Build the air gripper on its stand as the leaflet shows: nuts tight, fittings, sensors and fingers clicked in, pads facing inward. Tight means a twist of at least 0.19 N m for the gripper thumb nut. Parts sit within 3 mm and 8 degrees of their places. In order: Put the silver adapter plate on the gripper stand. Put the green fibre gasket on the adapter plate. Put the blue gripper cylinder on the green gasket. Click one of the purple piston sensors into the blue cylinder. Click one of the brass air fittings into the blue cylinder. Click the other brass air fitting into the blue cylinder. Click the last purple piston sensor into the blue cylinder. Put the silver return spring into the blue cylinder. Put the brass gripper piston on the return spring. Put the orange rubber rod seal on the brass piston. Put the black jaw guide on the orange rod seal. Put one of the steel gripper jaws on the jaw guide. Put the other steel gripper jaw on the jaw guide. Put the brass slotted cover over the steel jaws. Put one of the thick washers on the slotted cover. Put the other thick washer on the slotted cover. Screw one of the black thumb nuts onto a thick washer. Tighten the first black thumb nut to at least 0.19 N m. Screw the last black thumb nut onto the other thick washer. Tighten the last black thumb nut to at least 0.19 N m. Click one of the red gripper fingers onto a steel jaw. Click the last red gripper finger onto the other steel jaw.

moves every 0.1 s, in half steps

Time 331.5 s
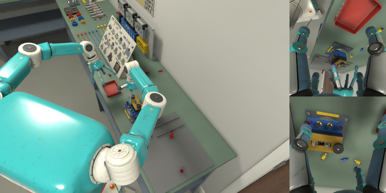C551 R485730444500600500516500599126t500429624i594500611m500571624r407500612e512668376 L440721467537590475486532594126t500573623i573500623m500427623r427500623e365654437

Rm500502499
R501496498t500504500i502500498m500497499
R502490496500502500500t500513500m500489500
R505484494500504500500m500489500
R517482481500510500500t500510499m500490499
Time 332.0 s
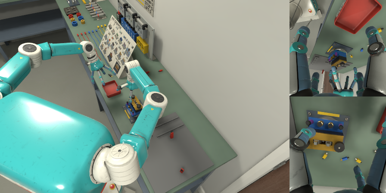C551 R486729443500600500518500598108t500440624i596500608m500561624r404500608e513668376 L440721467537590475486532594126t500573623i573500623m500427623r427500623e365654437

R533486464500518500500t500506499m500490499
R556496444500528500500t500505500m500490500
R573504430500538500500t500505500m500488500
R583512421500544500500t500506500m500488500e593514430
R589514419500546500500t500507500m500489500e589506424
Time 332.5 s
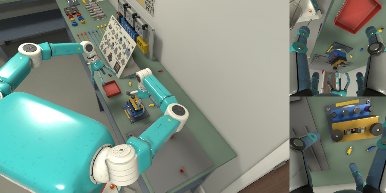C551 R504730426500600501549499587083t500449623i596500608m500545623r404500608e534671363 L440721467537590475486532594126t500573623i573500623m500427623r427500623e365654437

R591516418497548501500t500508500m500488500
R592516416497548501500t500508500m500488500
R590516415500548500500t500508500m500488500
R587518414500548500500t500511500m500487500
R587520414500546500500t500512500m500489500
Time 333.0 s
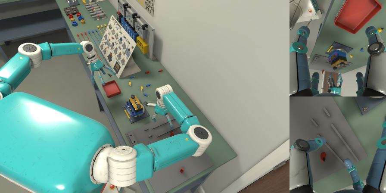C551 R529735403500600500582500557051t500463623i596500608m500527624r404500608e552672338 L440721467537590475486532594126t500573623i573500623m500427623r427500623e365655437

R587522418500544500500t500512500m500494500
R575526430500538500500t500512500m500496500
R558528445500530500500t500504499m500493498r500500501
R535530465500520500500t500514494i497500503m500477489r503500503
R518528484500510500500t500503499i501500500m500496498r501500501
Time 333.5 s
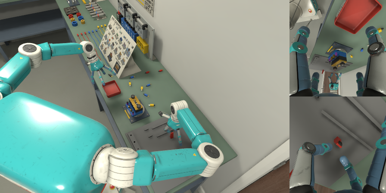C551 R545743389500600500595500531018t500480620i595500609m500511619r405500610e559672319 L440721467537590475486532594126t500573623i573500623m500427623r427500623e365655437

R504518495t500511496i497500502m500488494r502500502
R498508499t500497503i501500499m500512505r498500498
Rt500497503i502500498
Ri502500498
Ri503500497
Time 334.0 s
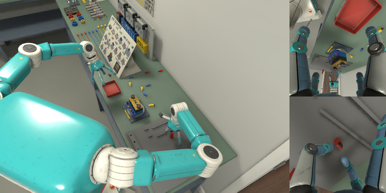C551 R545746388500600500595500531029t500478623i593500611m500520623r406500610e558674319 L440721467537590475486532594126t500573623i573500623m500427623r427500623e365655437

Rr497500497
R499498497
R498504499
R497512501498500499500
R497524501r498500498
R497534501e493512510
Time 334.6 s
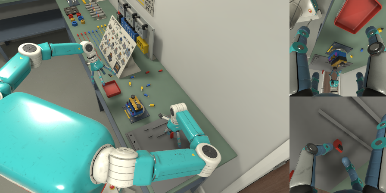C551 R545749389500600499595500531030t500478623i593500611m500521623r406500610e557676320 L440721467537590475486532594126t500573623i573500623m500427623r427500623e365655437

R501536498
R500528500
R496518498
R497506497
R499500497
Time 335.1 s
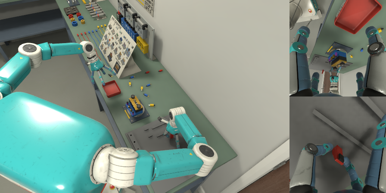C551 R544757389500600499595500531030t500478623i593500611m500521623r406500611e556679322 L440721467537590475486532594126t500573623i573500623m500427623r427500623e365655437

R499498497
hold
hold
Rt500505500i503500497m500496500
Rt500509500m500492500
Rt500508497i502500498m500489496r499500499
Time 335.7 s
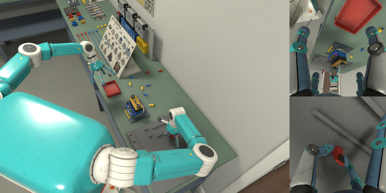C551 R544757389500600499595500531023t500483624i593500611m500518623r406500611e556679322 L440721467537590475486532594126t500573623i573500623m500427623r427500623e365655437

Rt500503500i503500497m500498500r498500498
Rt500503501m500497501
Rt500507497i503500498m500490496r498500498
Rt500519488i501500500m500473482r501500500
Rt500525481i497500502m500466471r503500502
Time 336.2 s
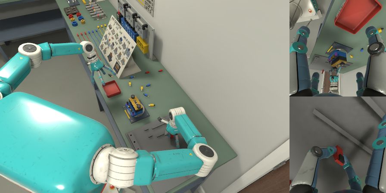C551 R544757389500600499595500531011t500488622i594500611m500512622r408500612e556679322 L440721467537590475486532594126t500573623i573500623m500427623r427500623e365655437

Rt500522484i494500505m500469475r504500503
Rt500523483i494500504m500467473r503500502
Rt500524482i497500502m500466471r502500501
Ri498500501
Ri495500503r499500499
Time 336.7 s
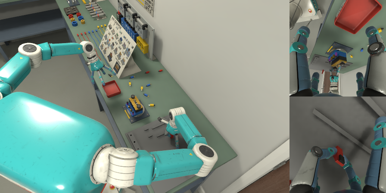C551 R544757389500600499595500531010t500489622i586500617m500512622r417500619e556679322 L440721467537590475486532594126t500573623i573500623m500427623r427500623e365655437

hold
R498488499i495500503m500466470r497500498
R498478499
R498458499
R494440504
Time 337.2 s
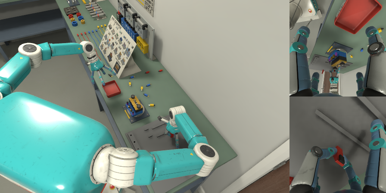C551 R544753389501600499595500531010t500489622i580500620m500512622r418500620e557677321 L440721467537590475486532594126t500573623i573500623m500427623r427500623e365655437

R476430520500498500500
R454430534500496500500
R432436550499494502500
R417444559499492502500
R409454567500492500500
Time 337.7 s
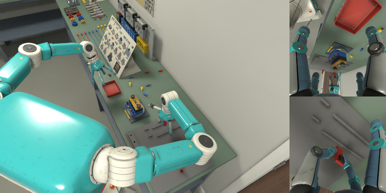C551 R530736400500600499594500535009t500489622i580500620m500512622r418500619e555673332 L440721467537590475486532594126t500573623i573500623m500427623r427500623e365655437

R405460571500492500500
R403462575500492500500e444494596
R403460575500492500500e439486593
R406460574500494500500
R410466569502494501500
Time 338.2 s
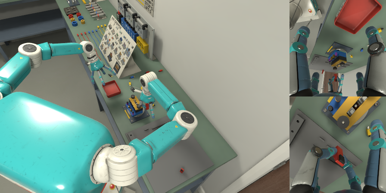C551 R505726421500600499591501542009t500489622i580500620m500512622r418500619e539671357 L440721467537590475486531594126t500573623i573500623m500427623r427500623e365655437

R424482558503494499500
R443500545503494499500
R466516527500496500500
R484524512
R495522502
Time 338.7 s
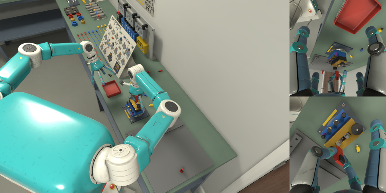C551 R492727432500600499589500545009t500489622i580500620m500512621r417500619e526672368 L440721467537590475486532594126t500573623i573500623m500427623r427500623e365655437

R499512497
R501504498
hold
hold
hold
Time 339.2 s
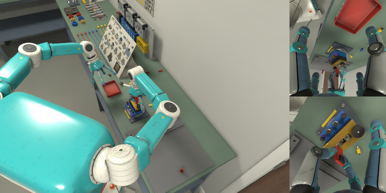C551 R491730432500600499589500545009t500489622i580500620m500512621r417500619e526673368 L440721467537590475486532594126t500573623i573500623m500427623r427500623e365655437

R503506499503500499500
R505514498
R505512498503500499500
R502506496
R500506496
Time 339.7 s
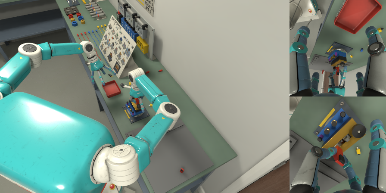C551 R492732432501600501589499545009t500489622i580500620m500512621r417500619e526674367 L440721467537590475486532594126t500573623i573500623m500427623r427500623e365655437

R499508497
R499506497i498500501m500468473
hold
hold
R499498497
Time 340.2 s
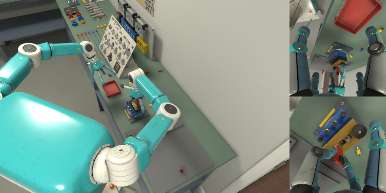C551 R492733432501600501589499545007t500490621i579500621m500511621r417500619e526675367 L440721467537590475486531594126t500573623i573500623m500427623r427500623e365655437

R499492497
R500492500
Ri499500500m500466471
hold
Rt500523483i499500500m500467471
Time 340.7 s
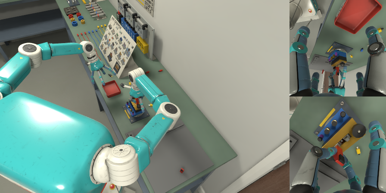C551 R493732432501600501589499545009t500489622i577500621m500512622r417500619e526674367 L440721467537590475486532594126t500573623i573500623m500427623r427500623e365655437

R499496497t500523484i498500501m500467472
R496494498501498498500
R496492500
R496494498499498497500t500523484m500468473
R499500497
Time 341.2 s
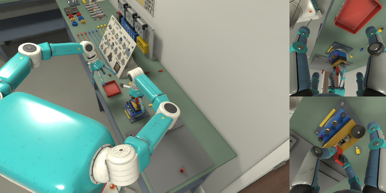C551 R492731432502600501589498546009t500489622i576500622m500511622r417500619e526674368 L440721467537590475486532594126t500573623i573500623m500427623r427500623e365655437

R499508497t500522484m500469474
R498510499
hold
R499500497t500521486m500472477
hold
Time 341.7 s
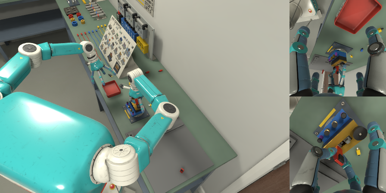C551 R492733432502600501589498546007t500490621i576500622m500510621r417500619e525675368 L440721467537590475486532594126t500573623i573500623m500427623r427500623e365655437

Rt500522484m500470475
Rm500471476
R500504500
R498512499t500522485m500471477
R498510499
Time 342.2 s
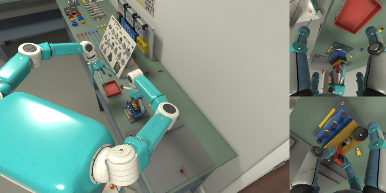C551 R492735432502600501589498546009t500489622i576500622m500511621r417500619e525675368 L440721467537590475486532594126t500573623i573500623m500427623r427500623e365655437

R499504497t500523484m500469476
R499498497
R499490497
hold
hold
